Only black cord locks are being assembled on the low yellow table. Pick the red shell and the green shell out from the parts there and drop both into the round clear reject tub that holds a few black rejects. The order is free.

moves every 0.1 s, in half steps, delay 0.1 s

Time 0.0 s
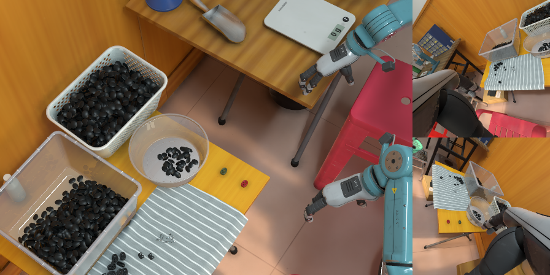C560 R568858490500600500402500481096t515488623i521606624m504606625e649827535 L562839399500600500598500519096t515512623i521394624m504394625e591814334

hold
Rm500498500
Ri498500500m500481499
Ri496500500m500456485
Ri495500500m501445462
Rm502460457
Ri498500500m502483469
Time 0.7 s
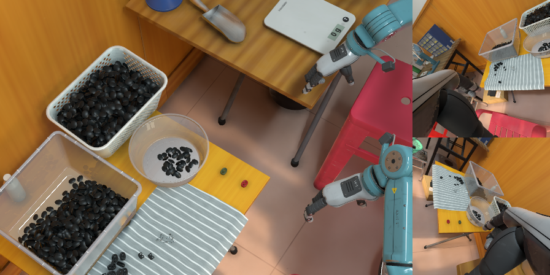C560 R568858490500600500402500481076t515488623i517605624m505552599e649827535 L562839399500600500598500519096t515512623i521394624m504394625e591814334

Rm501496487
Rm500499494
Ri500499500m500500496
R494504498500502500500t500506501i500494501
R484508498500506500500t500511501i499489501m500500498
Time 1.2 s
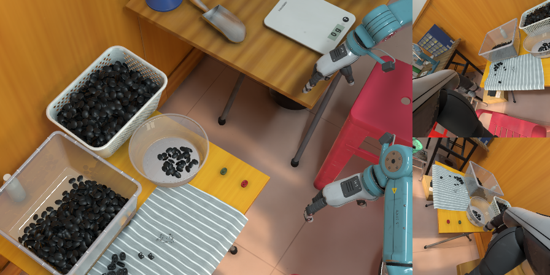C560 R568858490500600500402500482071t515488623i516604624m506544575e649827535 L562839399500600500598500519096t515512623i521394624m504394625e591814334

R465516493500514500500t500512501i499486498
R446526488500522500500t500511499i500486492
R438530484500528500500t500511493i501487485
R442528482500528500500t500512485i501489485
R452526490500528500500t500510484i501490491e418434506
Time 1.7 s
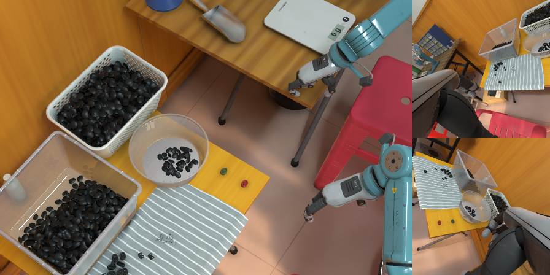C560 R556864487501600500400501499039t515508621i516580613m506544574e636821538 L562839399500600500598500519096t515512623i521394624m504394625e591814334

R464520497500526503500t501509489i501490497e451498491
R471516495500520503500t501512495i501495500e475560477
R474514487499516502500t501507499i500499500e477574471
R474514487500514500500t500505499i501493498m500500499e475564470
R467522484500522500500t500499500i500498500m501500500e466570460
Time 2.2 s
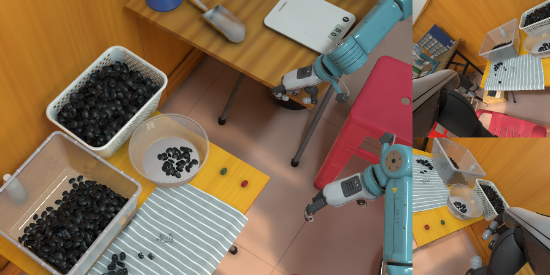C560 R547869485500600500402500518020t517523607i517571608m506544574e622822535 L562839399500600500598500519096t515512623i521394624m504394625e591814334

R455528479500530500500t500500499i500499500m500500501e454580443
R447534473500534500500i500499500m500500501
R447536468502534501500t500507498i501492497m500500498
R446542462502534501500t501502500i500501500m500500499
R442548454500532503500m500500501
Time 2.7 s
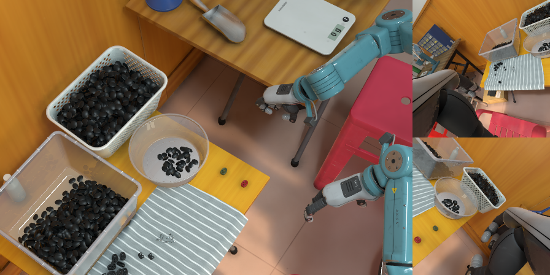C560 R535877478501600500411501545013t517526605i518564606m506544573e610842520 L562839399500600500598500519096t515512623i521394624m504394625e591814334

R442552444499522502500t500499501m500500501
R446554439
R455552441502502501500
R464546446
R477534459
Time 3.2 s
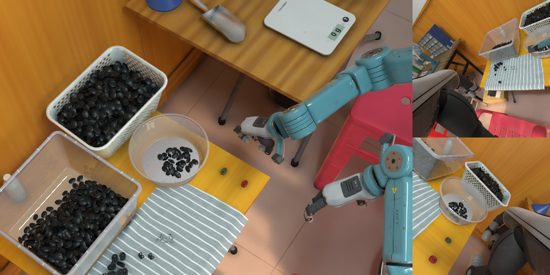C560 R521890463501600500417500556016t517526606i517569607m506544574e598851498 L562839399500600500598500519096t515512623i521394624m504394625e591814334

R486522473
R494512488
R498504496
hold
hold
R499504502e504508495 L500504500
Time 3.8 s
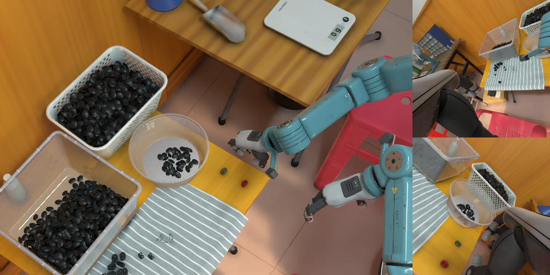C560 R518894458500600500417500556016t517526606i517569607m506544574e596853491 L562839399500600500598500519096t515512623i521394624m504394625e591814334

R499516502e508528486 L498514499e496510499
R500532500e512552479 L497530500e490522497
R500546500500500497500e513566477 L497544500501500498500e483530496
R500556500e512572476 L497554500e481534492
R501556498e512570479 L498554499e479532494
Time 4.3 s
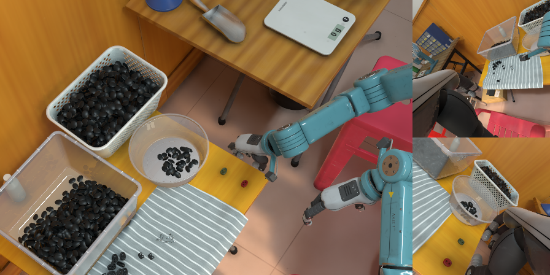C560 R518901459501600500417501556016t517526606i517569607m506544574e598862487 L562845399501600500598499518096t515512623i521394624m504394625e589818333

R501548498e508564483 L500546500e480530497
R500540500e504558488 L500540500e478528498
R499540502e506558487 L500540500e478526498
R500542500e505560484 L500540500e478526498
R500540500e507560482 L500540500e477526500
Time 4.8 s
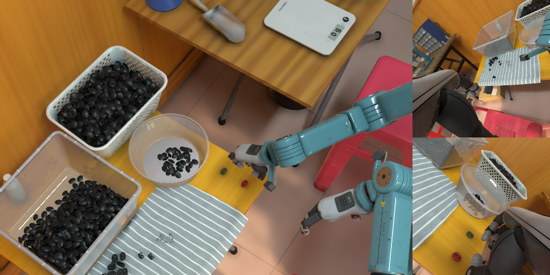C560 R518913458501600500417501556016t517526606i517569607m506544574e600879483 L562858399501600500598499519096t515512623i521394624m504394625e583826332

R500538500e507560478 L503540500e477524500
R500530500502500501500e507560475 L503532500e478522503
R500518500e506552474 L502518501e478516505
R500504500500500503500e505530478 L502504501499500502500
Re504508488
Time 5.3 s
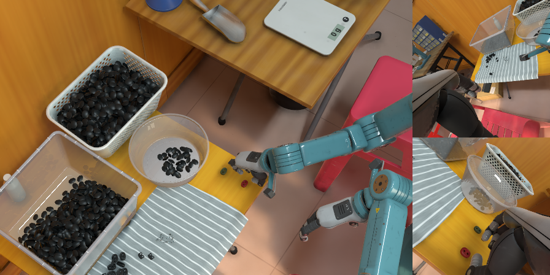C560 R518922459501600500417500556016t517526606i517569607m506544574e601895477 L562867399501600500598499518096t515512623i521394624m504394625e577832332

R501498498500500500500
hold
hold
R496512502
R495526503
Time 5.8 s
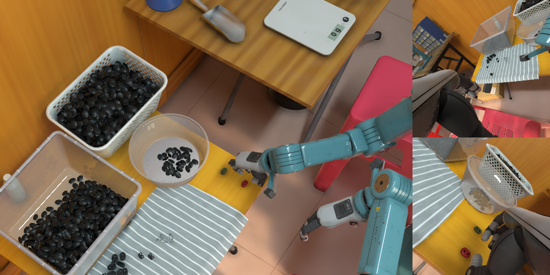C560 R518922458500600500417500556016t517526606i517569607m506544574e602896475 L562866399500600500598500519096t515512623i521394624m504394625e577832332

R492544507
R492554507
R493554505
R495546503
R498532503
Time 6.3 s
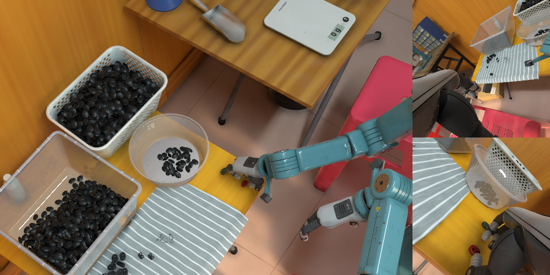C560 R516933460500600500417500556016t517526606i517569607m506544574e603896475 L562866399500600500598500519096t515512623i521394624m504394625e577832332

R500518500
R500508500
Ri500500501
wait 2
Rt501505500i500496501
R501504498
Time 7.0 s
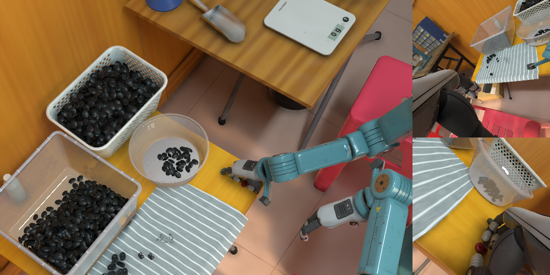C560 R516937460500600500417500556015t517526606i517568607m506543574e604897475 L562866399500600500598500519096t515512623i521394624m504394625e577832332

Ri501496500
Ri500496500
Ri500496500
Rt500501501i500496501
Rt500503500i500496501
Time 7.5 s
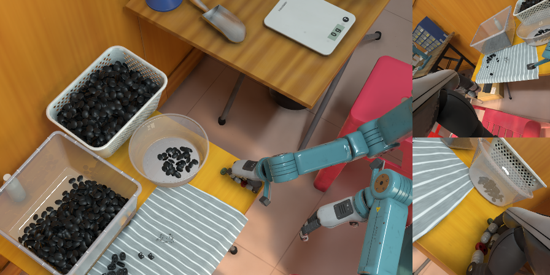C560 R516937460500600500417500556007t518531606i518563607m506543574e604897475 L562866399500600500598500519096t515512623i521394624m504394625e577832332

Ri500496501
Rt500501500i500500501
Rt500501499i500498499m500500499
Rt501502498i501497498m500500497
hold
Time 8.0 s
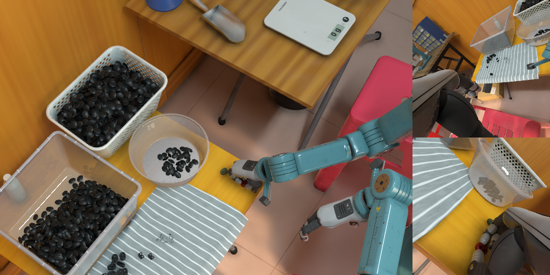C560 R516936460500600500417500556005t517532606i518560608m506543574e604897475 L562866399500600500598500519096t515512623i521394624m504394625e577832332

Rt500503499m500500497
Ri500496499m500500497
Rm500500497
Rm500500497
R503498500
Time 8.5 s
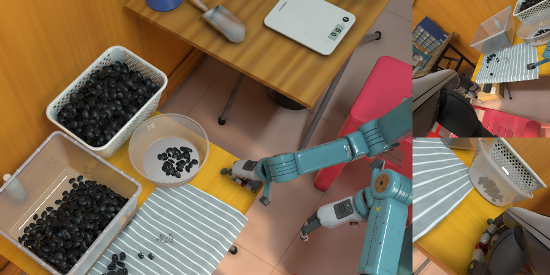C560 R516937460500600500417500556004t518533606i518560607m507544569e604897475 L562866399500600500598500519096t515512623i521394624m504394625e577832332

R503490500498498499500m500500497
R502474501
R500458500
R500442500
R500428500500498503500
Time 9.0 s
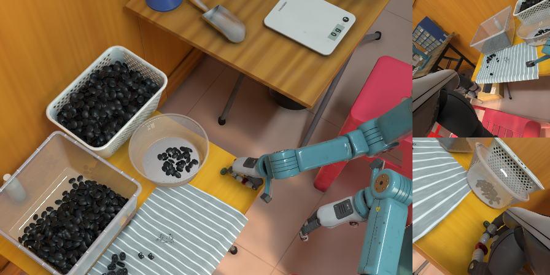C560 R516932460500600499417500555004t518533606i518560608m507544565e603896475 L562866399500600500598500519096t515512623i521394624m504394625e577832332

R492416504502496507500
R479410507503496510500
R455424515503494512500
R430450524502494514500e453474517
R414476531502494514500
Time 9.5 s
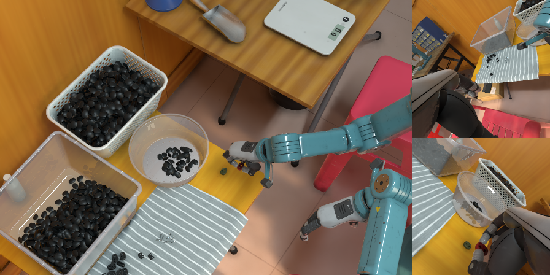C560 R511911462493600501415493552004t518533606i518560608m507544565e597893477 L562866399500600500598500519096t515512623i521394624m504394625e577832332

R407492533502492517500
R404500534502492517500
R404502534502494517500
R404508534502494514500
R407520533502494514500
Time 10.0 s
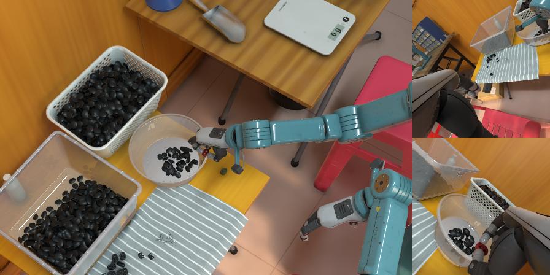C560 R486908470480598502414481547004t518533606i518560608m507544565e585886479 L562866399500600500598500519096t515512623i521394624m504394625e577832332

R418540529501496511500
R433562523
R452570515
R473568509
R486552504
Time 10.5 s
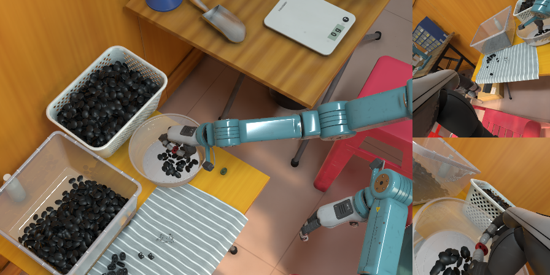C560 R466919477474596502414475544004t518533606i518560608m507544565e573876475 L562866399500600500598500519096t515512623i521394624m504394625e577832332

R493536502
R496518499
hold
R500502500
hold
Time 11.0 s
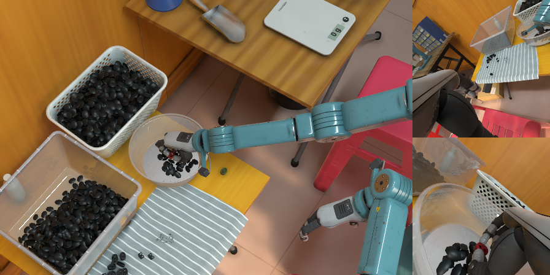C560 R464927478473596502414475544004t518533606i518560608m507544565e570872472 L562866399500600500598500519096t515512623i521394624m504394625e577832332

hold
R500500500
Rt500502499m500501499
R500498500t500501499i500498499
R500496500t500499500i500501500m500499500
R502492501m500499501
R502488501t500498500i500502500
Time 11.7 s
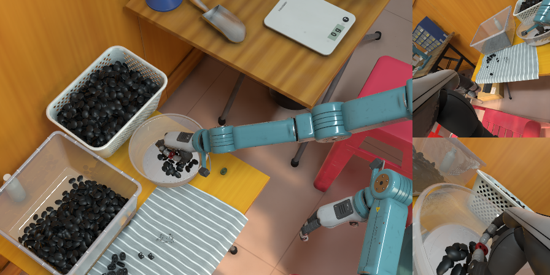C560 R464926478473596502414475544005t518533606i518560608m507544564e570873473 L562866399500600500598500519096t515512623i521394624m504394625e577832332

R504474501500502500500t500497500i500502500
R511460499500504497500t500495501i500504500
R522444495499506492500t499495500i499506500m500500504
R535434492498510486500m500500506
R554438487497516482500m500500506
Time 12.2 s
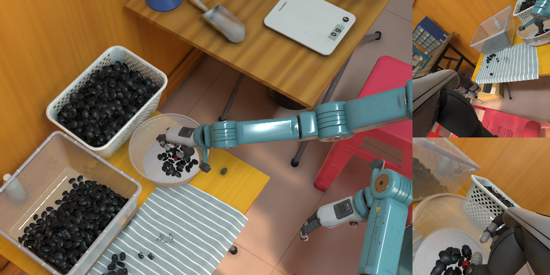C560 R467918477475597502414477546012t517527607i518565608m507543566e573875475 L562866399500600500598500519096t515512623i521394624m504394625e577832332

R574452485495520478500t500499500m500500505e516516505
R587472480494520475500
R593488480496518476500
R596500479498514480500
R596504479498510486500
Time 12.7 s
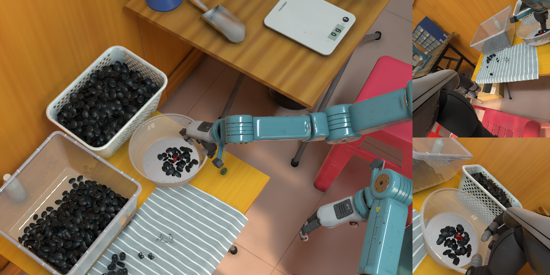C560 R487907473493600501420494560016t517525606i517568608m507543573e578881475 L562866399500600500598500519096t515512623i521394624m504394625e577832332

R591518478497506490500m500500501
R582538481
R558552488
R532556492
R512546497
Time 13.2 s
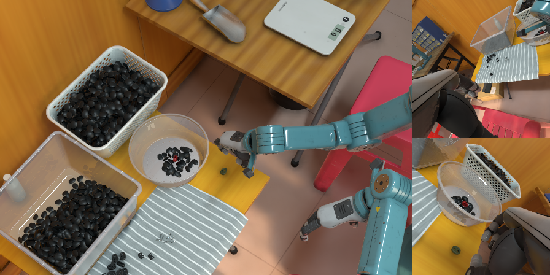C560 R509914468499600500423500564016t517525606i517568608m507543574e593891476 L562866399500600500598500519096t515512623i521394624m504394625e577832332

R503534500
R500516500
hold
R500502500
Re499498507
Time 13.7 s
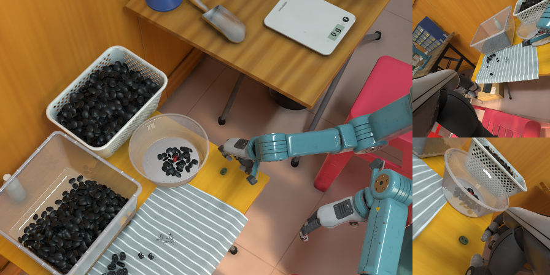C560 R510921468500600500423500564016t517525606i517568608m507543574e596893476 L562866399500600500598500519096t515512623i521394624m504394625e577832332

hold
hold
R496506502
R490514503
R479528504
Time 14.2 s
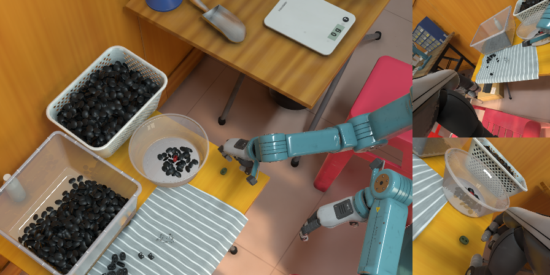C560 R510922468500600500423500564016t517525606i517568608m507543574e596893477 L562866399500600500598500519096t515512623i521394624m504394625e577832332

R472540506502502501500
R469544506
R473544504
R480538502
R488530503
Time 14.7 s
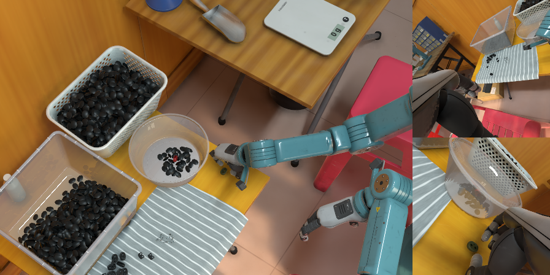C560 R503932469500600500424500565016t517525606i517568608m507543574e593891475 L562866399500600500598500519096t515512623i521394624m504394625e577832332

R493520502
R496512502
hold
R500502500
Ri500501500
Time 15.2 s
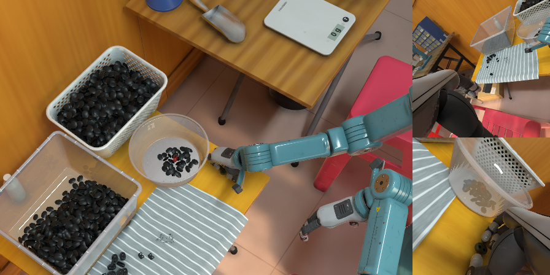C560 R502936470500600500424500565016t517525606i517568608m507543574e592891474 L562866399500600500598500519096t515512623i521394624m504394625e577832332

hold
hold
hold
hold
hold
